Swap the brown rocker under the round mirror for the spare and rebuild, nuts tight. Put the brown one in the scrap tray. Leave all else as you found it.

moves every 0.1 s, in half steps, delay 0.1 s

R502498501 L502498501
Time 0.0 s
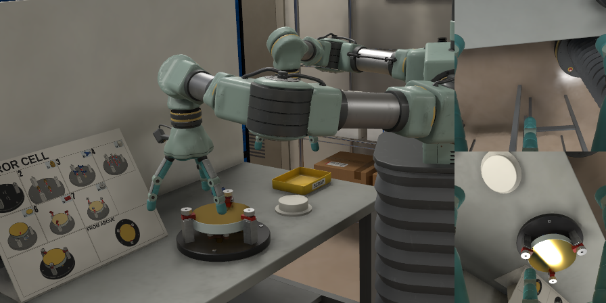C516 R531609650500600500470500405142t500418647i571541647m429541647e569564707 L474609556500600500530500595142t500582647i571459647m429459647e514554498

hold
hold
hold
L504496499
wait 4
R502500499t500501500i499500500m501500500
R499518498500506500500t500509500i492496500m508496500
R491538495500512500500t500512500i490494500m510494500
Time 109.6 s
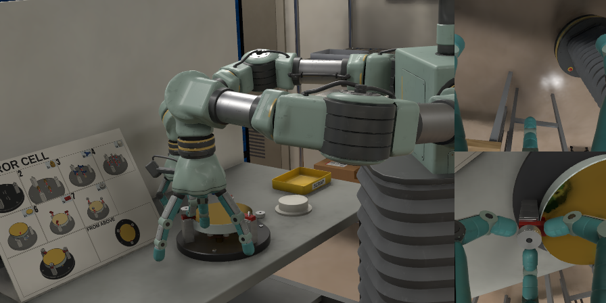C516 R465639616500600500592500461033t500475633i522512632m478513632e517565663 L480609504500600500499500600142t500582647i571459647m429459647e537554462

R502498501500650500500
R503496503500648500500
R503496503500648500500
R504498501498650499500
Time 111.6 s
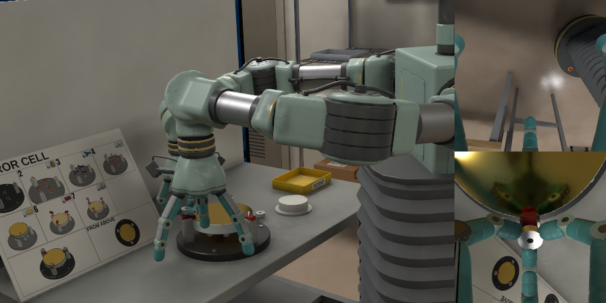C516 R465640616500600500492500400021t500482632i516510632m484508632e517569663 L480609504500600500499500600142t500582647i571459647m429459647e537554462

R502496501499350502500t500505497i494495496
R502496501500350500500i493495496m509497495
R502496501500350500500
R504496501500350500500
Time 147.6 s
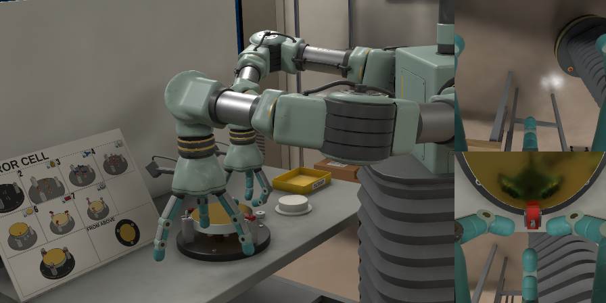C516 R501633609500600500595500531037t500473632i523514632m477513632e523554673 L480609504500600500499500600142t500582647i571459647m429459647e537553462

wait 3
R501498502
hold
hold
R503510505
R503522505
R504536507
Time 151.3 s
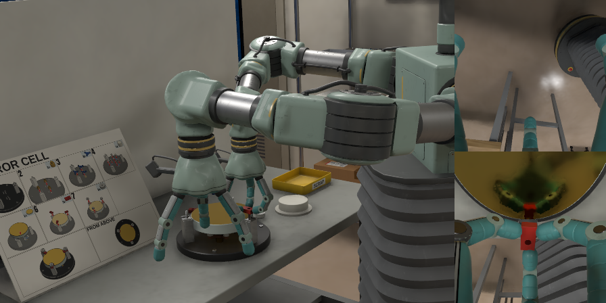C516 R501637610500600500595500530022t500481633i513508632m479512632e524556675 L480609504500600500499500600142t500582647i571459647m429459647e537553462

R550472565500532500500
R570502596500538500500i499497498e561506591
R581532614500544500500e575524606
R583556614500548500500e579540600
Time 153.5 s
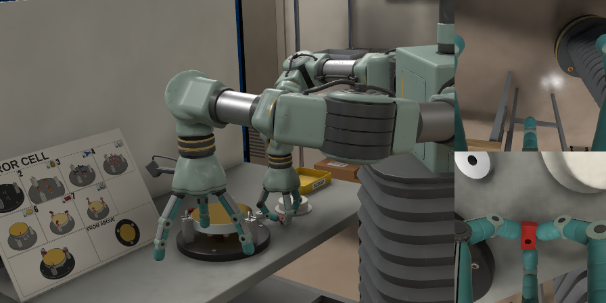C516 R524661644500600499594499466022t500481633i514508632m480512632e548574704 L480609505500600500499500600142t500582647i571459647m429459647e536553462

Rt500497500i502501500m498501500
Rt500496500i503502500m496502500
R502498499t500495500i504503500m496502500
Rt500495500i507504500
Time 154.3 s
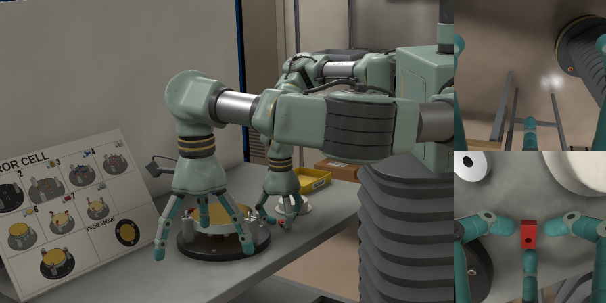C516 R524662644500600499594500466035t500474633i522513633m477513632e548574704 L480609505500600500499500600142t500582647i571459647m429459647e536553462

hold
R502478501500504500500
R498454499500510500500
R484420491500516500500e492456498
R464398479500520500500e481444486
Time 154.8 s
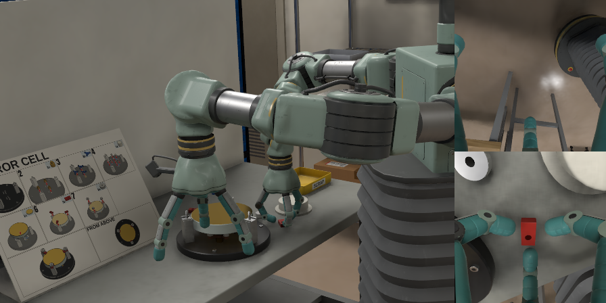C516 R524658644500600499593499464035t500474633i522513633m478513632e549572704 L480609505500600500499500600142t500582647i571459647m429459647e536553462

R436386462500524500500e460436467
R409388448502528501500
R384408434500528500500
R373434427500528500500
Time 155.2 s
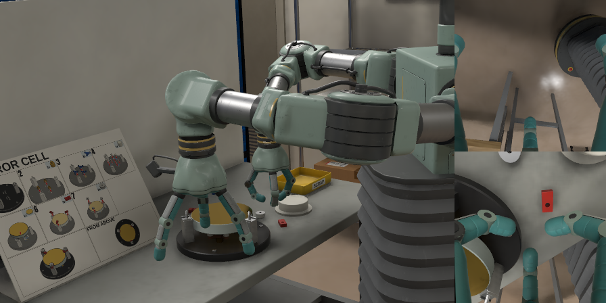C516 R513641638500600500587500451035t500474633i522513633m478513632e541562698 L480609505500600500499500600142t500582647i571459647m429459647e536554462

R379456429500528500500
R392468435500526500500
R415474450499522502500
R434480462499518502500
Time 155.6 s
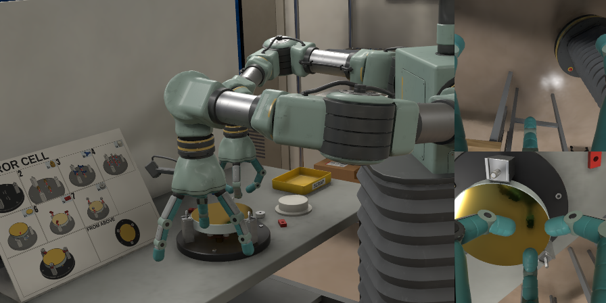C516 R493634627501600500579499438035t500474633i522513633m478513632e529559684 L480609504500600500499500600142t500582647i571459647m429459647e536554462

R461486478
R483492489
hold
hold
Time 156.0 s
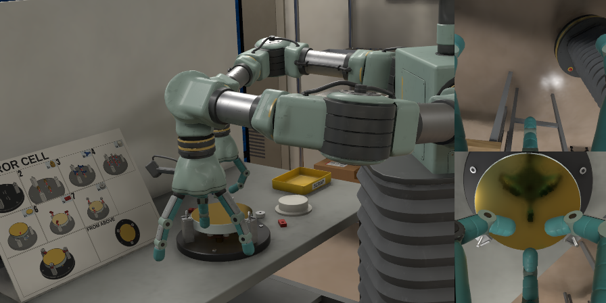C516 R487632623500600500575500434035t500474633i522513633m478513632e527559680 L480609504500600500499500600142t500582647i571459647m429459647e537554462

hold
Rt500496502i503502503m497502503
Rt500477509i520512510m480511511
Rt500446508i547527510m453527510
Rt500431496i559534499m441534499
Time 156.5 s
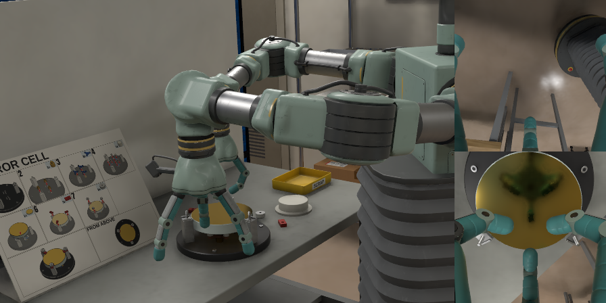C516 R486632623500600500575500434060t500461639i533519640m467519640e527559680 L480609504500600500499500600142t500582647i571459647m429459647e537554462

Rt500442486i551529488m449530488
Ri533519484m467519484
Rt500487491i516509489
hold
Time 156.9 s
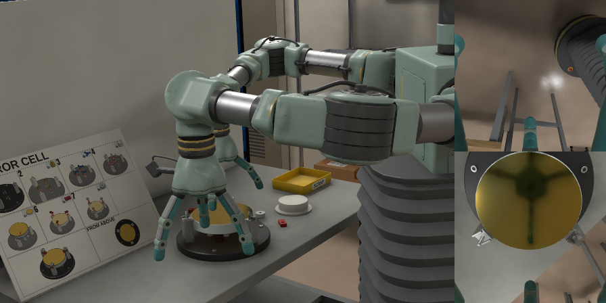C516 R486632623500600500575500434142t500394629i593553632m407554632e527559680 L480609504500600500499500600142t500582647i571459647m429459647e537554462

hold
R501510502t500509508i492496505m509495505
R501522502t500513511i488494508m512493508
R501534502t500512510i490494507
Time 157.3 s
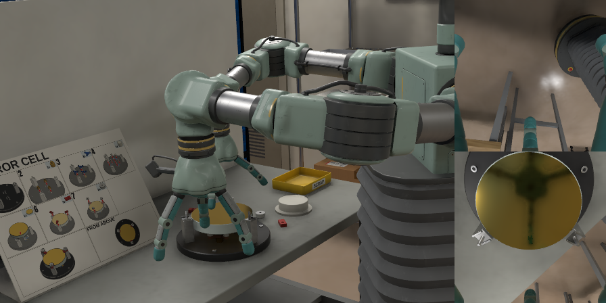C516 R486632623500600500575500434142t500396631i591553632m409553632e526560680 L480609504500600500499500600142t500582647i571459647m429459647e537554462

R499540502t500505504i492495506m508495506
R500542500t500504503m505497504
R499542502t500501500i499499501m501500500
R499536502t500507504i491495505m508496504
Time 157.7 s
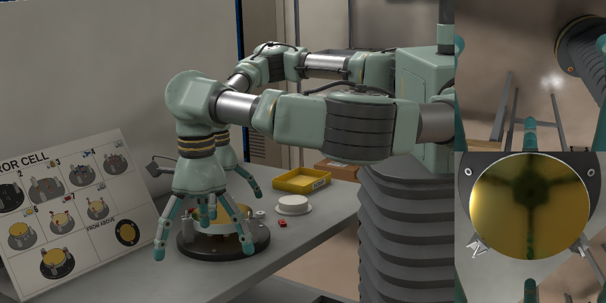C516 R486639623500600500575500434142t500406639i582547639m419547639e526564679 L480609504500600500499500600142t500582647i571459647m429459647e537554462

R501528502t500501501i499499501m501500501
Rt500505503i491495505m508495505
R502506501t500513505i483490507m517490507
R502500501t500498499i503502499m498501499
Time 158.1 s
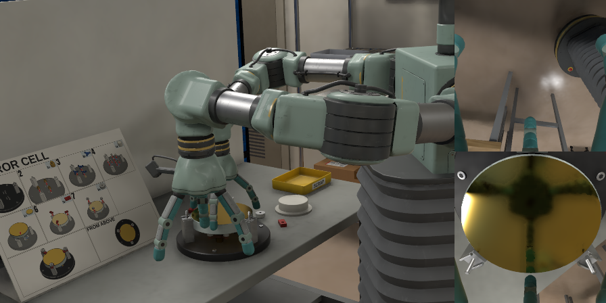C516 R486644623500600500575500434142t500410642i576544642m424544642e526566679 L480609505500600500499500600142t500582647i571459647m429459647e537554462

Rt500499500i504502499m496502499
R502500501t500498500i504503499m495503499
Rt500504503i502501499m496502498
Rt500507504
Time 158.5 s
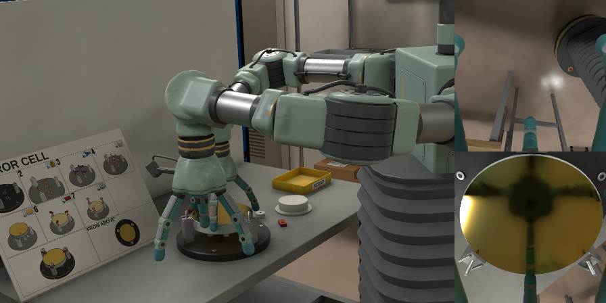C516 R486644623500600500575500434142t500413643i576544643m423544643e525567679 L480609504500600500499500600142t500582647i571459647m429459647e537554462

Rt500507503i501501499
Rt500504501
hold
Rt500499500i501500500
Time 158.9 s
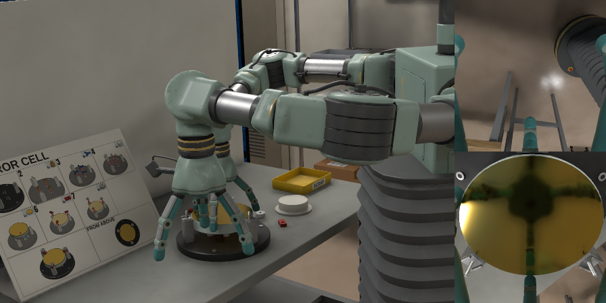C516 R486644623500600500575500434142t500419646i577545642m421546641e525567679 L480609504500600500499500600142t500582647i571459647m429459647e537554462

hold
hold
Rt500501500
hold
hold
Rt500499500
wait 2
Rt500499499i494497503m504498502
Rt500509502i482490507m516491507
Rt500501500i495497503m503498502
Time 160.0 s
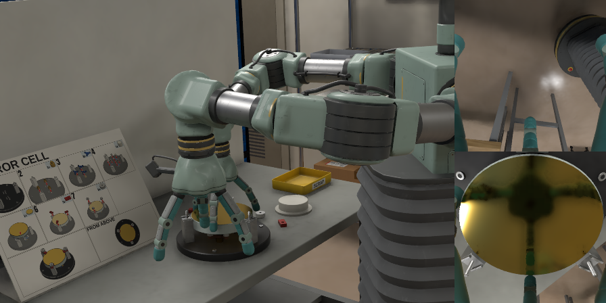C516 R486644623500600500575500434142t500418646i575543644m423545642e525567679 L480609504500600500499500600142t500582647i571459647m429459647e537554462

Rt500496499i498499501m500500501
Rt500497499i492495503m509495504
Rt500511503i475486506m527484507
Rt500525505i461477505m542476505
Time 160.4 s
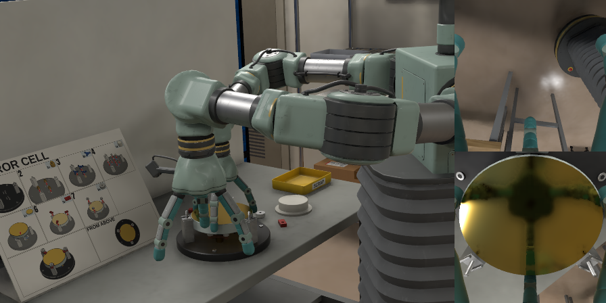C516 R486644623500600500575500434142t500418646i570540646m430540646e525567679 L480609504500600500499500600142t500582647i571459647m429459647e537554462

Rt500528505i455475503m545475502
Ri456477503
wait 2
R501492502m544476502
R500482500
R500470500
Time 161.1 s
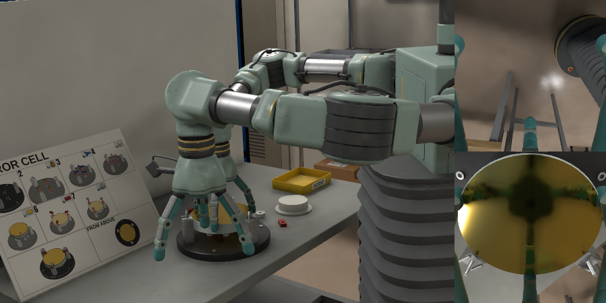C516 R486644623500600500575500434141t500421647i568538647m432538647e525566679 L480609504500600500499500600142t500582647i571459647m429459647e537554462

R502454499
R504436499
R508424502
R526412518
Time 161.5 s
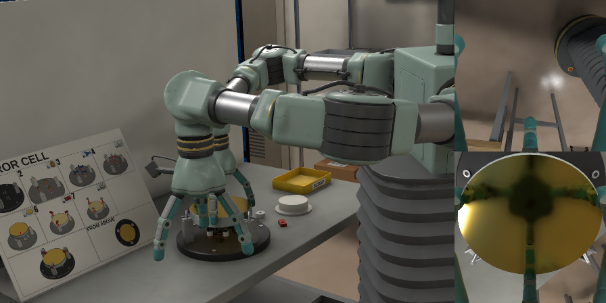C516 R486637623500600500575500434141t500421647i568538647m432538647e526562680 L480609505500600500499500600142t500582647i571459647m429459647e537554462

R547416537
R572436561e554464566
R588462578e570476581
R598482591e582490589
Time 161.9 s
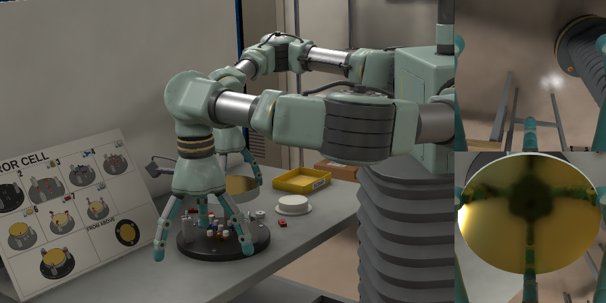C516 R495627631499600500575500434141t500420647i568538647m432538647e534556690 L480609504500600500499500600142t500582647i571459647m429459647e537553462

R601492595e590502589
R602496593e597508587
R599498588e600512579
R597514583e600518571
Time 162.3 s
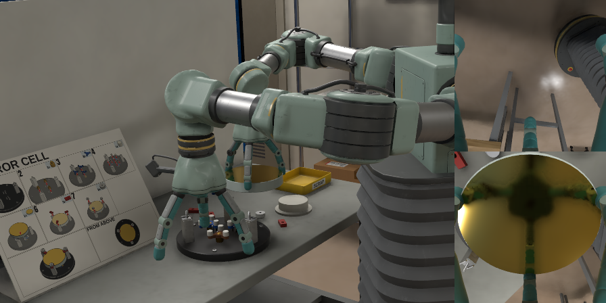C516 R511627647499600499575500434141t500420647i568538647m432538647e550557705 L480609505500600500499500600142t500582647i571459647m429459647e537553462

R593532580
R590548577
R587558574
R578558569m545477502
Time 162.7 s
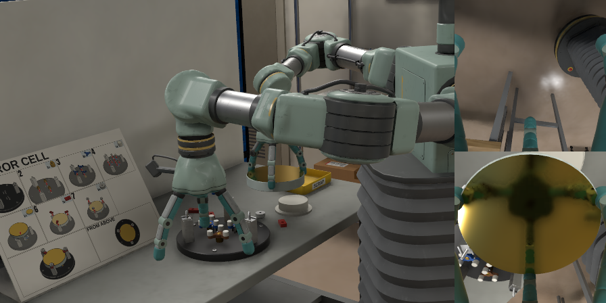C516 R525635659499600499575500434141t500420647i568538647m432538647e568563715 L480609505500600500499500600142t500582647i571459647m429459647e537553462

R565552561
R545546545
R529538527
R516524511
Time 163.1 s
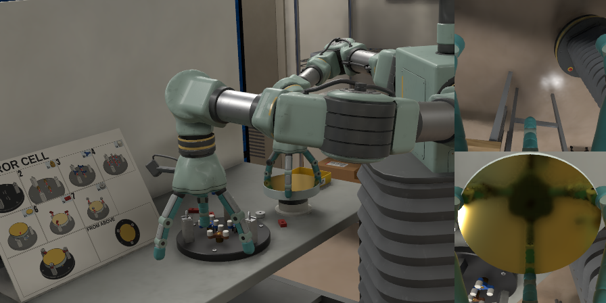C516 R534644668500600499575500434141t500420647i568538647m432538647e580568719 L480609505500600500499500600142t500582647i571459647m429459647e536554462

hold
Ri456478503
hold
hold
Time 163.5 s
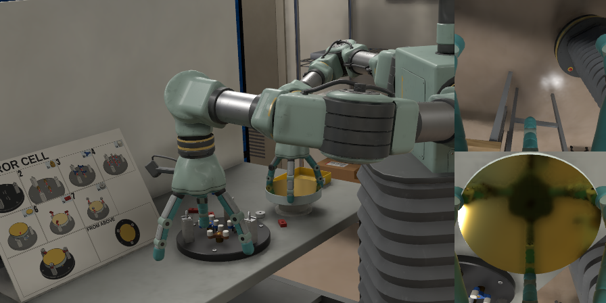C516 R535647669500600499575500434141t500420647i568538647m432538647e581569719 L480609505500600500499500600142t500582647i571459647m429459647e536554462

hold
hold
R501490496
R502490494
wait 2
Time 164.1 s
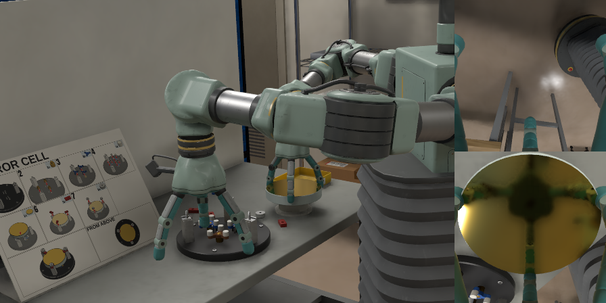C516 R535646668500600499575500434141t500420647i568538647m432538647e580568719 L480609505500600500499500600142t500582647i571459647m429459647e536554462

hold
R502498499
R502504501
R500510500
R500514500t500520504i466483504m534483504
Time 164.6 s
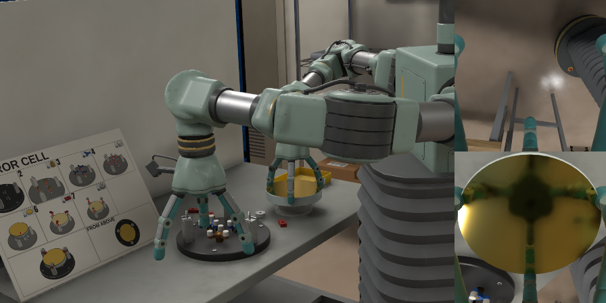C516 R535648669500600499575500434141t500420647i568538647m432538647e580569719 L480609505500600500499500600142t500582647i571459647m429459647e536554462

R501510498t500507502i489494503m511494503
R501504496t500499500i501500500m499500500
Rt500498500i502501500m498501500
Rt500497500i502502500m497502500
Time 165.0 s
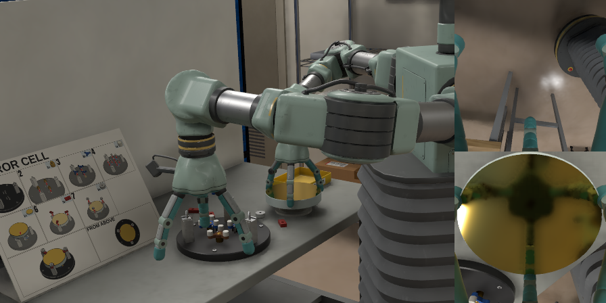C516 R534650668500600500575500434142t500417646i572540646m430540646e579569719 L480609505500600500499500600142t500582647i571459647m429459647e536554462

Rt500497499i502502499m497502499
Rt500489493i509507493m490506494
hold
Rt500493495i507505495
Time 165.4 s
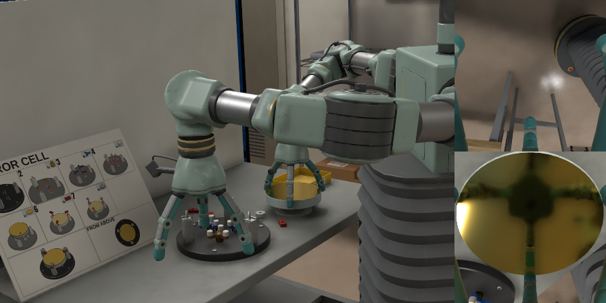C516 R534650668500600500575500434142t500408641i578545642m423544642e579569719 L480609505500600500499500600142t500582647i571459647m429459647e536554462

Rt500499499
Rm499501499
R502498501
hold
hold
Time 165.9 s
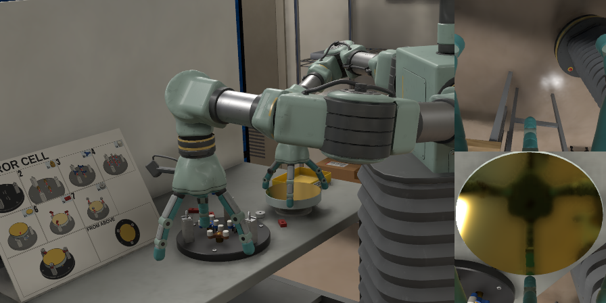C516 R534650669500600500575500434142t500407640i581547640m420546640e579569719 L480609505500600500499500600142t500582647i571459647m429459647e536554462

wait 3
R505478497
R504456493t500504503i496498503m504498503
R492428479t500512507i490494507m510494507
R473412457i489494506m510494506e447464480
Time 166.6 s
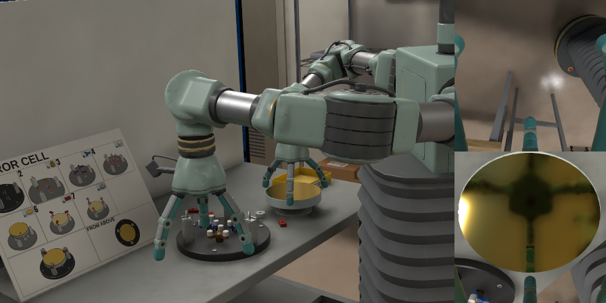C516 R534646668500600499575500434142t500409641i579546641m421545641e580568719 L480609505500600500499500600142t500582647i571459647m429459647e536554462

R446406430t500510504i489494505m511494504
R421412406t500506501i491495502m510494501
R404432388t500505500i489493501m511494500
R392454377t500504500i490494500m510494500
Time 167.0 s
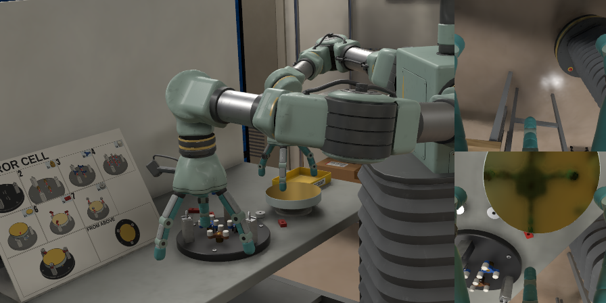C516 R525632657500600500575500434136t500422647i566538647m435537647e563560712 L480609505500600500499500600142t500582647i571459647m429459647e536554462

R390476372t500505500i490494500m510494500
R388486369t500510500i491495500m511494500
R388488369t500510500i490495500m511494500
R387488373t500509500i490495500m511494500
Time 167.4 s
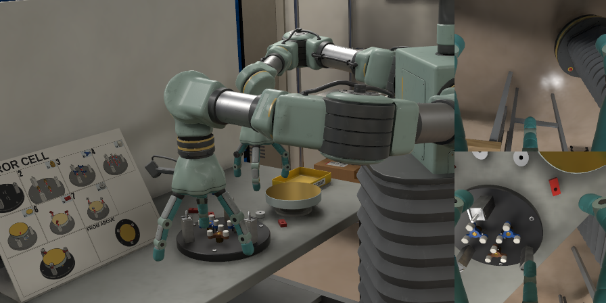C516 R507628637500600500575500434111t500431647i554531647m448530647e539557695 L480609505500600500499500600142t500582647i571459647m429459647e536554462

R391494380t500508500i490494500m511494500e399494370
R399506389t500508500i490494500m510494500
R423532415t500509500i490494500m510494500
R450558442t500510500i490494500m510494500
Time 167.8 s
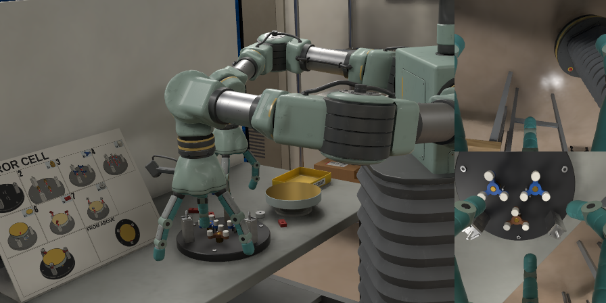C516 R489628618501600500575500434085t500441647i542524647m460523647e524557675 L480609504500600500499500600142t500582647i571459647m429459647e537553462

R475568472t500510500i490494500m510494500
R493564490t500509500i489494500m511494500
R498542499t500511500i489494500m511494500
Rt500512500i490494500m505497500
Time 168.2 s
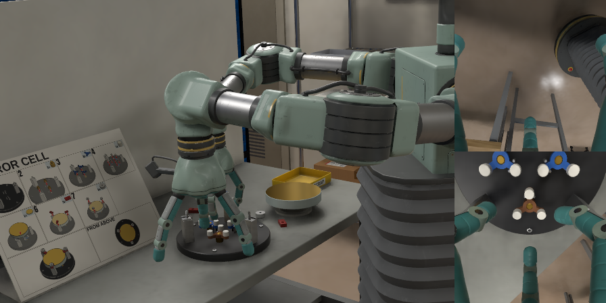C516 R484638612500600500575500434059t500453647i530517647m472516647e521563670 L480609504500600500499500600142t500582647i571459647m429459647e537554462

Rt500512500i495497500m504497500
Rt500513500i496498500
Rt500507499i498499499
Rt500510496i486492494m514492494
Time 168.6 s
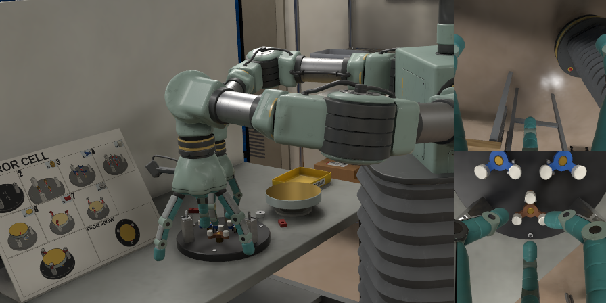C516 R484640612500600500575500434039t500469647i522513647m477513647e521564670 L480609504500600500499500600142t500582647i571459647m429459647e537554462

Rt500504500i499499500m501500500
Rt500506499i493496497m508496497
R503498505t500514495i486492492m514492492
Rt500501500i502501500m499501500
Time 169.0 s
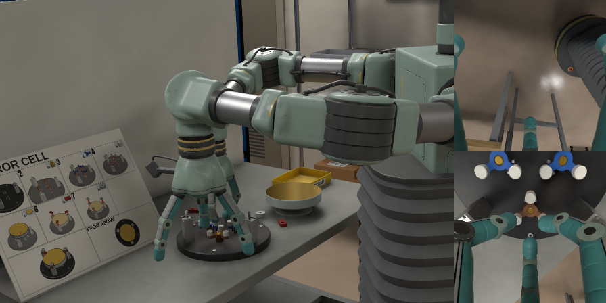C516 R484640612500600500575500434023t500476645i515509644m485509644e521564670 L480609504500600500499500600142t500582647i571459647m429459647e537554462

R503498505t500496503i509505504m491505504
Rt500492504
hold
Rm497502501
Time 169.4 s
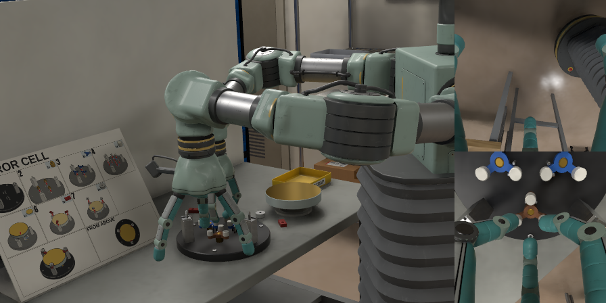C516 R484640613500600500575500434030t500476647i520512646m480511646e521564671 L480609504500600500499500600142t500582647i571459647m429459647e537554462

hold
R504504501
R504518501500502500500
R505534504
R505548504
